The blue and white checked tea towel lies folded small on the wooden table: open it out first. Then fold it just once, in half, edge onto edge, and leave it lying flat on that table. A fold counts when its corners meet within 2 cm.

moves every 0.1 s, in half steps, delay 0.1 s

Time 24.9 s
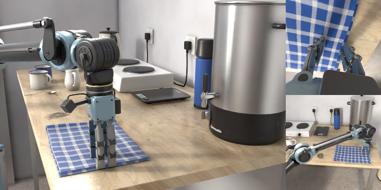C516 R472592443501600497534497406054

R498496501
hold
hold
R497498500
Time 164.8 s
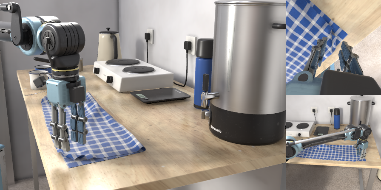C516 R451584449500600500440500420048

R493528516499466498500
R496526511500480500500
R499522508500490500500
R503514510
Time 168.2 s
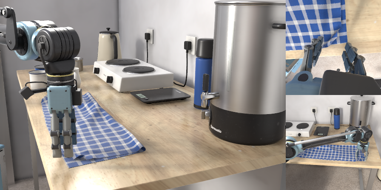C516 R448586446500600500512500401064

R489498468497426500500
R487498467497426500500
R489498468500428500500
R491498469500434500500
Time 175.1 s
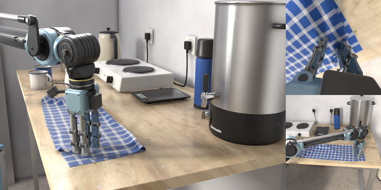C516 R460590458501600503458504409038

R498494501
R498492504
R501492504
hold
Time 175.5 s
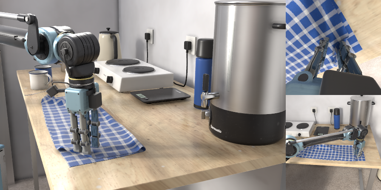C516 R460590458502600503458503409032

R500496503
hold
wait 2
R497496497501500502488
R495498494501502502478
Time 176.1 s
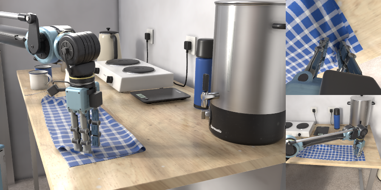C516 R460589458501600503458504409032

R492500491
R492500491500500500468
R495502491
R495502494
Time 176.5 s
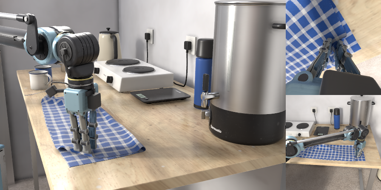C516 R459590456501600504458504409002

R496500495
hold
hold
hold
R494486492497500500500
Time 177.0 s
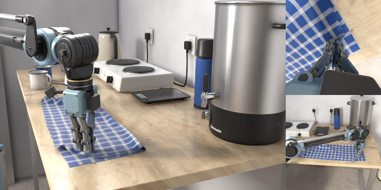C516 R459590456501600504458504409002

R491474482493500501500
R487470472
R489476468496500501500
R490484465
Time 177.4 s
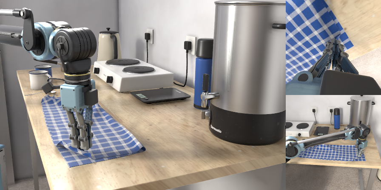C516 R457586451500600500458500409002

R493488469
R495492481
hold
hold
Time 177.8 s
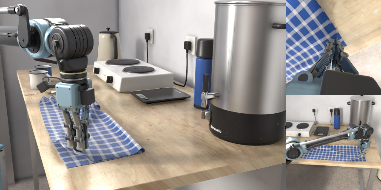C516 R456584446500600500458500409002

hold
hold
R496506495
R495516491
R494522487
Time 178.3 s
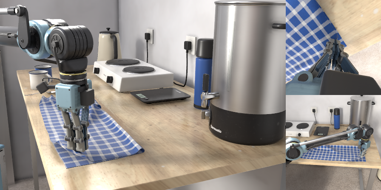C516 R456586445500600500458500409002

R494518487
R495510491
R496502498
hold
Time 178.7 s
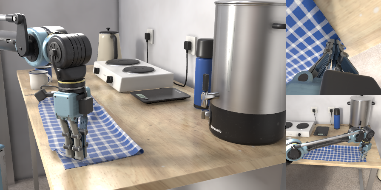C516 R456589444500600500458500409002

hold
hold
R498496501500500500524
hold
hold
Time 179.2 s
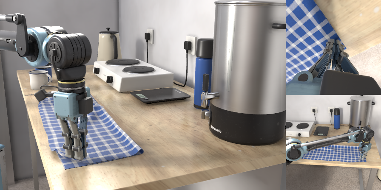C516 R456589444500600500458500409014

hold
hold
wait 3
R498486504500500500514
R498474507
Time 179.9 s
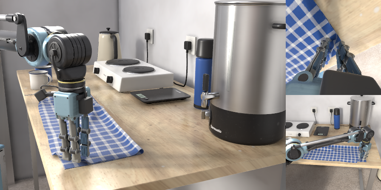C516 R456589444500600500458500409026

R490470510
R485478510
R487486506
R494494502
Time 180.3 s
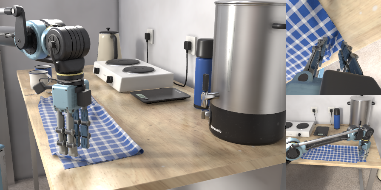C516 R454584446500600500458500409040

hold
hold
R499500506500500500486
R500504510502500499470
R502504509
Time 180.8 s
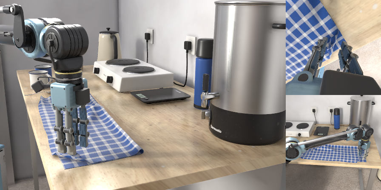C516 R454585446500600500458500409036

R500502503
hold
R497498500500500500490
R498498501
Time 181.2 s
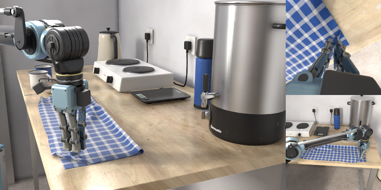C516 R454585447500600500458501409010

hold
hold
hold
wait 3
R497496497500486500538
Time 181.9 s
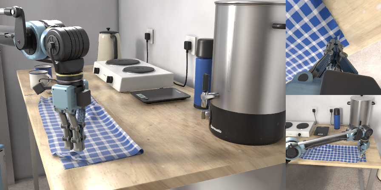C516 R454586447500600500458501409000

R498496494498472501500
R498496494498468501500
R499494496500472500500
R497494497500482500500
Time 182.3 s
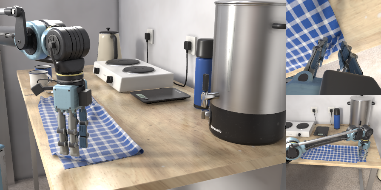C516 R454585446500600500475500403038

hold
R498498501
hold
hold
hold
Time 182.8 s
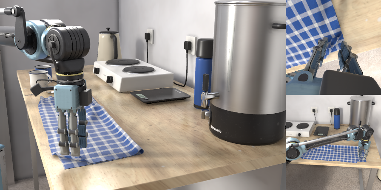C516 R454585446499600500480500402038

R505498503500518500480
R512500508499536498500
R512506508499534498500
R507510505500524500500
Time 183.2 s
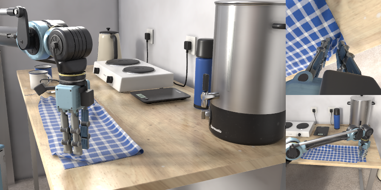C516 R456586447500600499463499407018

R504516502502512499500
R503518503
R498510501
R498502501
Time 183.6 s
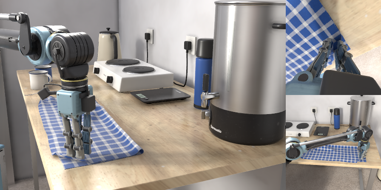C516 R457590447500600500458500409018

hold
hold
R498498501498500501491
R500500503498500501482
R501500504
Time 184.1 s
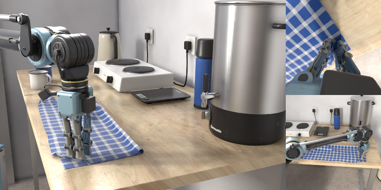C516 R457590447500600499458499409006

hold
R500498503
hold
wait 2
R494484492
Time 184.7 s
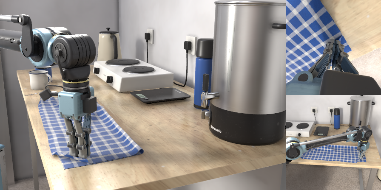C516 R457590448500600499458499409002

R490472485502500499500
R486472476
R485480471
R482490468
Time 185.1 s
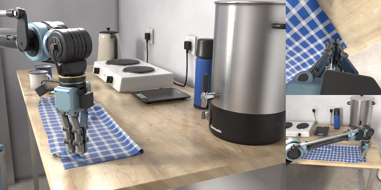C516 R455586443500600500458500409002

R485496471
R491500482
R495498494
hold
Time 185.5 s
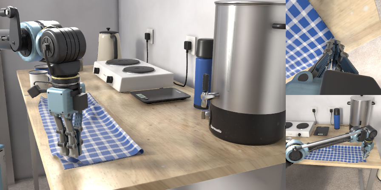C516 R453586439500600500458500409002

hold
R493508488
R486516476
R486522473
R489518480500500500520
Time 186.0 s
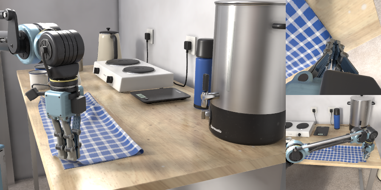C516 R452588436500600500458500409002

R493512488
R494506492
R492502491
R492498486
